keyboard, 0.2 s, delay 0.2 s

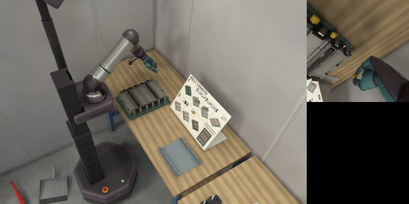R 29 1348 1481, 76 29 -58, 7 85 53, 3, tips 15 34 124, 16 61 126, 6 44 70, -10 41 62, -21 40 56. Base. Camera 1488, 0 75 66, 100 -1 0

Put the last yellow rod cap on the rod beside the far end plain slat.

> a18 f30 w2 k9 q4 x3
